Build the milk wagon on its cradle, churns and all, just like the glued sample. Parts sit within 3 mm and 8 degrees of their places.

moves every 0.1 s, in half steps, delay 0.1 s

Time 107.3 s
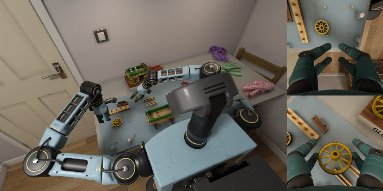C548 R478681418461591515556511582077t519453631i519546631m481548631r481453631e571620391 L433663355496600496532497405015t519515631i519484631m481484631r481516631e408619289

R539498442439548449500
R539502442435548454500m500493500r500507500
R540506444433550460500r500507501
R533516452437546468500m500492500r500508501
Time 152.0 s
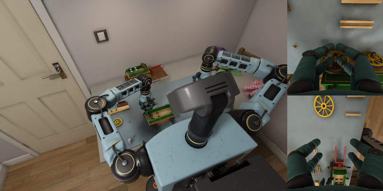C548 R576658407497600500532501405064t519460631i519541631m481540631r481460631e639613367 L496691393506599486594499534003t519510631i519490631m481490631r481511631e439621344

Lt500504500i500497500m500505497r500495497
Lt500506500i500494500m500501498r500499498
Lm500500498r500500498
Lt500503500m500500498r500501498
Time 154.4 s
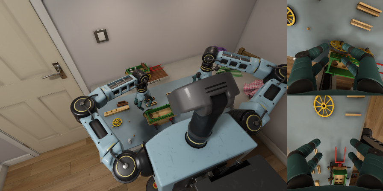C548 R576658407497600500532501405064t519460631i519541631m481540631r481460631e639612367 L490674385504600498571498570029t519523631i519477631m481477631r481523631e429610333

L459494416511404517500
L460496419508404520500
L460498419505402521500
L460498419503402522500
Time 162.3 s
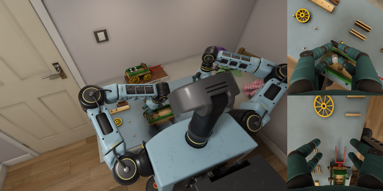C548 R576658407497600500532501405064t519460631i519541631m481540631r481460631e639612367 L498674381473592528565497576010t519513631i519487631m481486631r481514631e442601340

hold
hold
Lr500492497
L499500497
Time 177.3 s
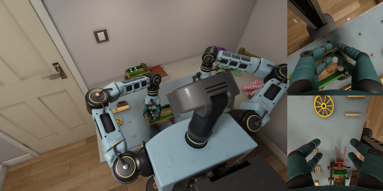C548 R576658407497600500532501405064t519460631i519541631m481540631r481460631e639612367 L496677369493592461402500519010t519513631i519487631m481487631r481514631e443609344

hold
hold
L499496497r500491496
L499492497
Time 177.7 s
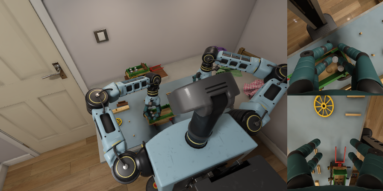C548 R576658407497600500532501405064t519460631i519541631m481540631r481460631e639612367 L496677369493592461402500519010t519513631i519487631m481487631r481514631e443609344

L499492497499500504500
L501494498499500508500r500491497
L501498498499500508500
hold
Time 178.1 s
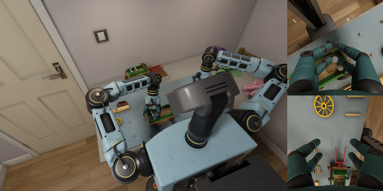C548 R576658407497600500532501405064t519460631i519541631m481540631r481460631e639612367 L495676369490591461402497519010t519513631i519487631m481487631r481513631e445609344

L499502497499500502500
L497504497
L497504497r500490497
hold
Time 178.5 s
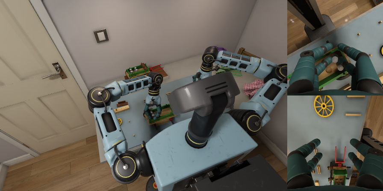C548 R576658407497600500532501405064t519460631i519541631m481540631r481460631e639612367 L495676369489591460402496519010t519513631i519487631m481487631r481513631e445609345

Lr500490496
L499500497m500510497
hold
Lm500510496
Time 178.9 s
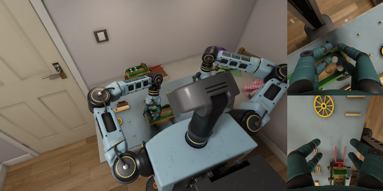C548 R576658407497600500532501405064t519460631i519541631m481540631r481460631e639612367 L495677369489591460402496519010t519513631i519487631m481486632r481513631e445609345

hold
hold
L499498497501500498500m500510496
L496498499499500496500
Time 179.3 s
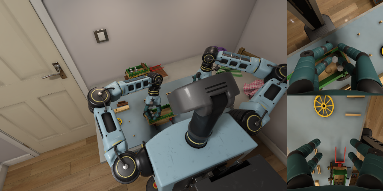C548 R576658407497600500532501405064t519460631i519541631m481540631r481460631e639612367 L495677369489591460402496519010t519513631i519487631m481486631r481513631e445609345

hold
hold
L499502497m500511496
L501504496r500491496
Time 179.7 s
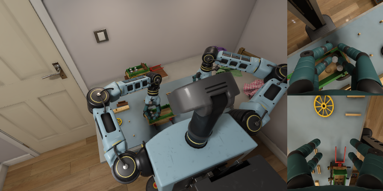C548 R576658407497600500532501405064t519460631i519541631m481540631r481460631e639612367 L495677369491591460402498519010t519513631i519487631m481486631r481513631e444609344

L501504496
hold
hold
hold
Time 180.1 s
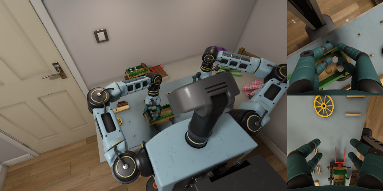C548 R576658407497600500532501405064t519460631i519541631m481540631r481460631e639612367 L495677369491591460402498519010t519513631i519487631m481487631r481513631e445610345

L499502497503500499500r500490496
L499504497m500511495
hold
hold
hold
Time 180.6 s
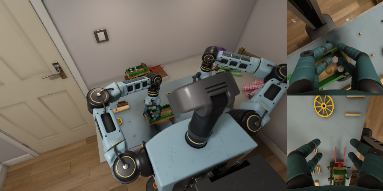C548 R576658407497600500532501405064t519460631i519541631m481540631r481460631e639612367 L495678369491592461402498519010t519513631i519487631m481487631r481514631e444610344

Lt500506500i500494500m500504497r500496497
Lt500507500i500493500m500502497r500498497
Lm500501497r500499497
Lm500500498r500500498
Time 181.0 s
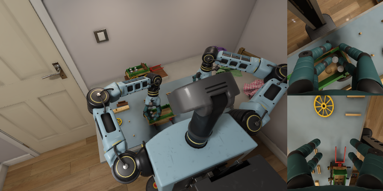C548 R576658407497600500532501405064t519460631i519541631m481540631r481460631e639612367 L495678369491592461402498519021t519519631i519482631m481486630r481514630e444610344

Lm500499499r500501499
L499498497m500498500r500501500
L499494497m500497501r500502501
L499484497m500496502r500504502
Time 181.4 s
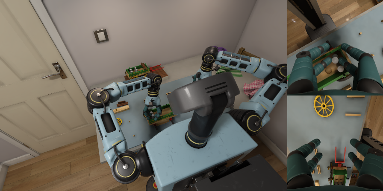C548 R576658407497600500532501405064t519460631i519541631m481540631r481460631e639612367 L495678369491592461402498519024t519520631i519480631m481484629r481516629e444610344

L498474495m500496502
L497464497
L499460497r500502501
L498470499
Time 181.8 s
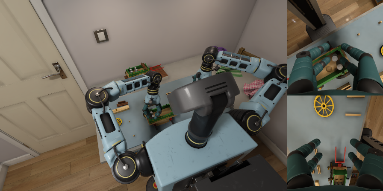C548 R576658407497600500532501405064t519460631i519541631m481540631r481460631e639612367 L495672369491592461402498519024t519520631i519480631m481481631r481519631e444607343

hold
hold
hold
L483500507500502500500t500503500i500497500m500496500r500503500
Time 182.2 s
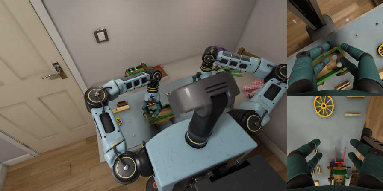C548 R576658407497600500532501405064t519460631i519541631m481540631r481460631e639612367 L495671369491592461402498519024t519520631i519480631m481481631r481520631e444606343

L462502519500506500500
L433506534500522500500
L413512544497540501500
L400514552497562503500e506496502
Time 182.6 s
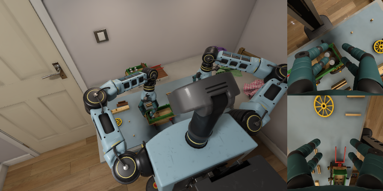C548 R576658407497600500532501405064t519460631i519541631m481540631r481460631e639612367 L486672375487591461404499529029t519523631i519477631m481477631r481523631e442608343

L392512556497578503500e506496502
L389512559498588506500e498502499
L388510556498592506500e487504494
L386512556497594508500
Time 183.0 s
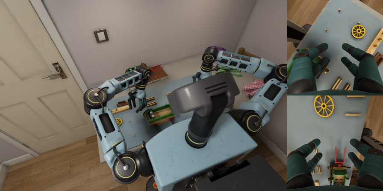C548 R576658407497600500532501405064t519460631i519541631m481540631r481460631e639612367 L468674387469590470429499571030t519523631i519477631m481477631r481523631e441608342

L384510553499594508500
L386510554499594508500
L386510554501594509500
L387512552501596509500
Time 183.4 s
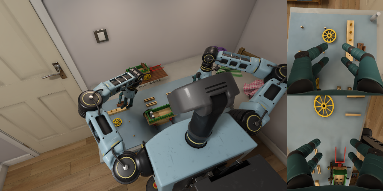C548 R576658407497600500532501405064t519460631i519541631m481540631r481460631e639612367 L450676398455589491477499597030t519523631i519477631m481477631r481523631e435608338

L387510552504596508500
L385510551504594508500
L382512553504594508500
L382514553504594506500e440514429
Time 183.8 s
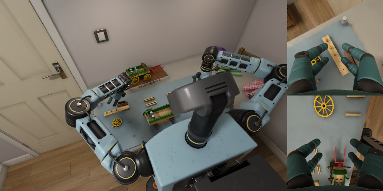C548 R576658407497600500532501405064t519460631i519541631m481540631r481460631e639612367 L432679407454587517532498595030t519523631i519477631m481477631r481523631e425609328

L382516555506594506500
L384518555507586504500
L386520556507574504500
L403526547507552504500
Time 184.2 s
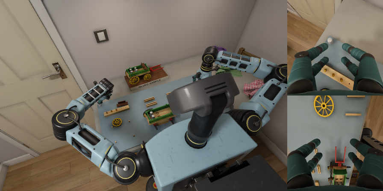C548 R575658407497600500532501405064t519460631i519541631m481540631r481460631e639612367 L413682416467586540575498567030t519523631i519477631m481477631r481523631e417614319

L426530536506530502500
L455532520504514501500
L480530510
L493520502
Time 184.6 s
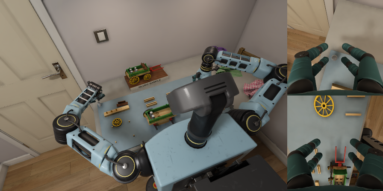C548 R575658407497600500532501405064t519460631i519541631m481540631r481460631e639612367 L404688421472585545583498556030t519523631i519477631m481477631r481523631e416618319

hold
L501502498
hold
hold
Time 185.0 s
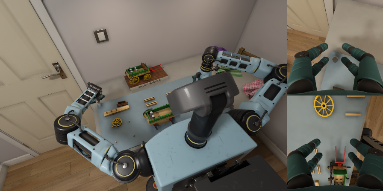C548 R575658407497600500532501405064t519460631i519541631m481540631r481460631e639612367 L404689421472585545583497556030t519523631i519477631m481477631r481523631e416619320

hold
hold
L503498499
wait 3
L501510496
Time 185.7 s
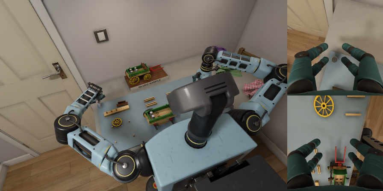C548 R575658407497600500532501405064t519460631i519541631m481540631r481460631e639612367 L404689421472585545583497556030t519523631i519477631m481477631r481523631e416619320

L499520496
L499524496502500501500
L499522496
hold
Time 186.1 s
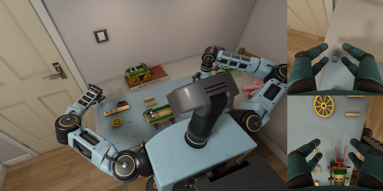C548 R575658407497600500532501405064t519460631i519541631m481540631r481460631e639612367 L404692421472584546583497556030t519523631i519477631m481477631r481523631e416620320

hold
L501500498
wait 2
L501500498t500495500i500506500m500510500r500495500
hold
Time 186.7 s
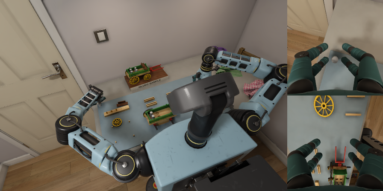C548 R575658407497600500532501405064t519460631i519541631m481540631r481460631e639612367 L404694421472584546583497556028t519522631i519478631m481478631r481522631e416621320

Lt500495500i500506500m500504500r500495500
Lt500495500i500506500m500504500r500495500
Lt500495500r500495500
Lt500496499i500507498m500507498r500494498
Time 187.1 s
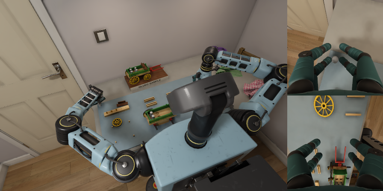C548 R575658407497600500532501405064t519460631i519541631m481540631r481460631e639612367 L404694421472584546583497556013t519515631i519485631m481485631r481516631e416621320

Lt500488494i500519491m500520491r500481491
L499496497t500482491i500528484m500529484r500471484
L499490496t500487493i500520488m500526486r500474486
L499480496t500492497i500513493m500523489r500477489
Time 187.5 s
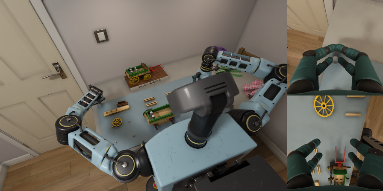C548 R575658407497600500532501405064t519460631i519541631m481540631r481460631e639612367 L404694421472584546583497556000t519507628i519497627m481488630r481513630e416621320

L499472496t500493497i500511494m500521489r500479490
L501468498t500494498i500510495m500520491r500480491
L501476498t500506503i500491504m500499501r500499501
hold
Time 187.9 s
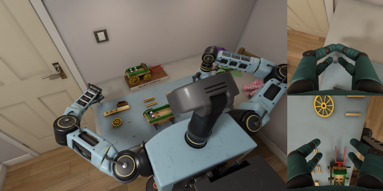C548 R575658407497600500532501405064t519460631i519541631m481540631r481460631e639612367 L404689421472584546583497556000t519508629i519495628m481487631r481514631e416619319

Lm500499501
hold
Li500498501r500497500
Lm500502499
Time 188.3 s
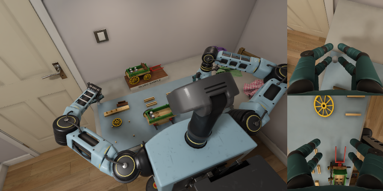C548 R575658407497600500532501405064t519460631i519541631m481540631r481460631e639612367 L403689421472584546583497556009t519513631i519488631m481485632r481515632e416619319

L501496498r500497499
L505480498m500503499r500497499
L515462494m500503499
L541450485r500497499e499470489
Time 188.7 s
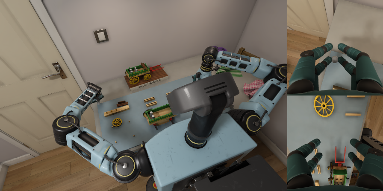C548 R575658407497600500532501405064t519460631i519541631m481540631r481460631e639612367 L404686421472584546583497556010t519513631i519487631m481485632r481514632e416618318

L572446474m500504498
L609450461500498500500r500497498
L635454453498496499500m500504498r500496498
L649462448498496499500m500504499
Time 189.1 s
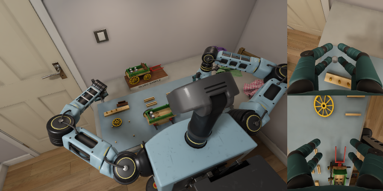C548 R575658407497600500532501405064t519460631i519541631m481540631r481460631e639612367 L420677415471584546582497557010t519513631i519487631m481486631r481514631e415612315

L654470447498496499500m500505499
L654474447498496499500e528464529
L654474445498496499500
L656470441498496499500
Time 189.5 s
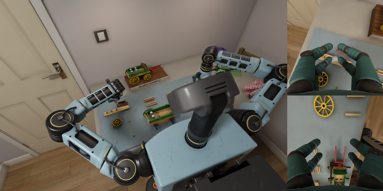C548 R575658407498600500532501405064t519460631i519541631m481540631r481460631e639612367 L447672406470584545581497558010t519513631i519487631m481486631r481514631e419606318

L658470440497494501500m500505498r500495498
L658472440
L657474442498496499500m500506498e579458565
L657474442498496499500
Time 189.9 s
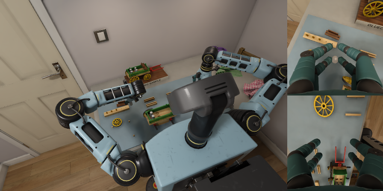C548 R576658407497600500532501405064t519460631i519541631m481540631r481460631e639612367 L474667397468584544579498561010t519513631i519487631m481486631r481514631e429599328

L656474441498496499500
L650482444498496499500
L636492449r500494498
L602512463m500506498
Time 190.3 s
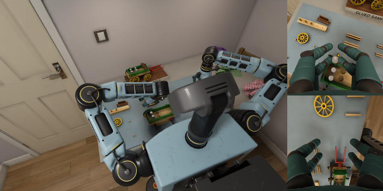C548 R576658407497600500532501405064t519460631i519541631m481540631r481460631e639612367 L500664388467584543578499563010t519513631i519487631m481486631r481514631e447594338

L566532474
L534544486
L513548494
L503542497m500507498r500493498
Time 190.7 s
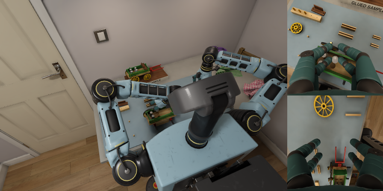C548 R576658407497600500532501405064t519460631i519541631m481540631r481460631e639612367 L508669385467584543578499563010t519513631i519487631m481486631r481514631e454595343

L499534497
L499520496
hold
hold
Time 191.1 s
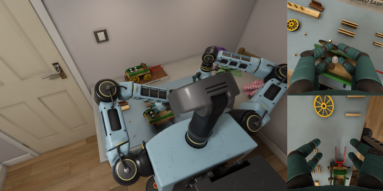C548 R576658407497600500532501405064t519460631i519541631m481540631r481460631e639612367 L509675385467584543578499563010t519513631i519487631m481486631r481514631e456598345

Lm500507497
hold
Lr500492498
hold
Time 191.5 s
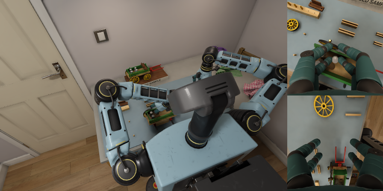C548 R576658407497600500532501405064t519460631i519541631m481540631r481460631e639612367 L509675385467584543578499563010t519513631i519487631m481487631r481514631e456598345

L497500497
Lr500492497
Lm500508497
hold
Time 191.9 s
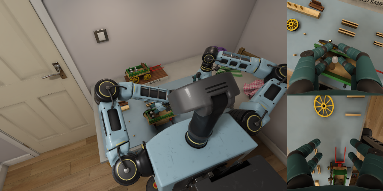C548 R576658407497600500532501405064t519460631i519541631m481540631r481460631e639612367 L508675384467584543578499563010t519513631i519487631m481486631r481513632e456598345

hold
L498502499
L496504499503500499500
L497508497r500492496
L497510497
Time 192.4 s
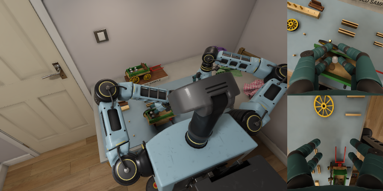C548 R576658407497600500532501405064t519460631i519541631m481540631r481460631e639612367 L508676385468584543578498563010t519513631i519487631m481486631r481513631e455598345

hold
Lm500509497
hold
hold
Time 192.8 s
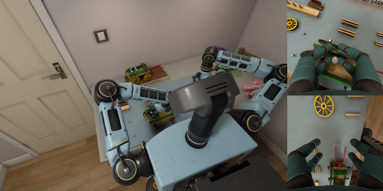C548 R576658407497600500532501405064t519460631i519541631m481540631r481460631e639612367 L508677385468584543578498563010t519513631i519487631m481487631r481514631e455599345

L499502497498500499500
L501506498
Lr500491497
hold
hold
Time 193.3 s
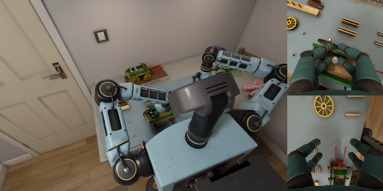C548 R576658407497600500532501405064t519460631i519541631m481540631r481460631e639612367 L508678385468585542578498563010t519513631i519487631m481487631r481514631e456599345

hold
Lt500507501i500493500m500501498r500499498
Lm500500498r500500498
Lt500505500m500499498r500501498
Lm500498499r500502499
Lm500498499
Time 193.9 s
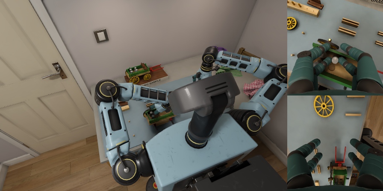C548 R576658407497600500532501405064t519460631i519541631m481540631r481460631e639612367 L508678385468585543578498563022t519520631i519481631m481485630r481515630e456599345

Lm500497501r500503501
L499498497m500496502r500504502
L499496497
L499490497
